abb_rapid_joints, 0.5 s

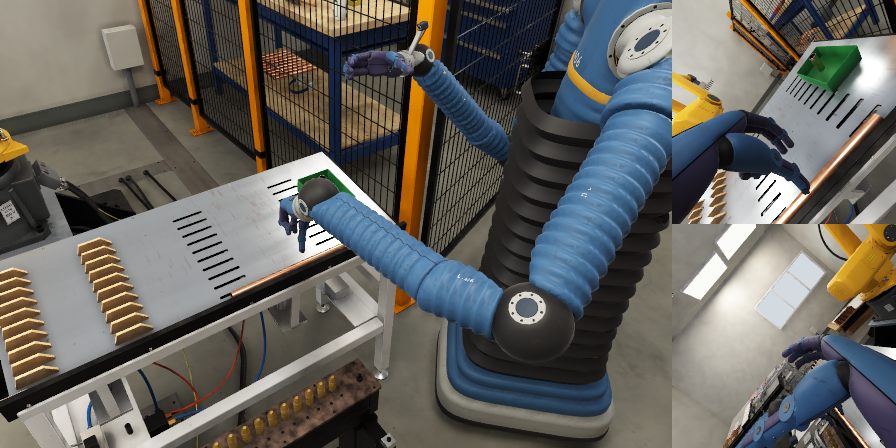R joints 9 8 -13 131 -117 48 -117, 537 31 698, -9 98 16, 100 8 4, 116, tips 15 -27 139, 23 111 142, 6 111 142, -11 111 137. L joints 38 55 -53 105 -114 43 166, 695 268 349, 15 -5 -99, -61 78 -14, 49, tips 14 -10 144, 24 -73 142, 7 -73 142, -9 -32 70. Torso joints 426. Camera 415 1202 1151, 15 -77 -62, -98 -19 0
T_ROB_R: MoveAbsJ [9.2,8.3,-13.5,131.5,-116.6,48.0,-117.3], vmax, fine, tool0;
T_ROB_R: g_MoveTo 116.2;
T_ROB_R: Set_thumb [15.0,-27.0,138.7];
T_ROB_R: Set_index [23.0,110.7,142.2];
T_ROB_R: Set_middle [6.1,110.9,142.1];
T_ROB_R: Set_ring [-10.6,111.5,137.5];
T_ROB_L: MoveAbsJ [38.3,54.6,-53.3,104.8,-114.0,43.5,165.8], vmax, fine, tool0;
T_ROB_L: g_MoveTo 48.6;
T_ROB_L: Set_thumb [14.3,-9.6,144.1];
T_ROB_L: Set_index [23.9,-73.2,142.2];
T_ROB_L: Set_middle [6.6,-73.2,142.4];
T_ROB_L: Set_ring [-8.7,-31.6,69.7];
Set_torso [425.5];

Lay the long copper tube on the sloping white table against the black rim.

T_ROB_R: MoveAbsJ [9.2,8.3,-13.5,131.3,-116.5,47.9,-117.4], vmax, fine, tool0;
T_ROB_L: MoveAbsJ [36.5,60.7,-52.2,114.5,-115.3,38.7,161.7], vmax, fine, tool0;
T_ROB_L: g_MoveTo 49.9;
T_ROB_L: Set_thumb [14.3,-8.8,144.0];
T_ROB_L: Set_index [23.9,-73.6,142.2];
T_ROB_L: Set_middle [6.6,-73.6,142.4];
T_ROB_L: Set_ring [-8.7,-31.6,70.2];
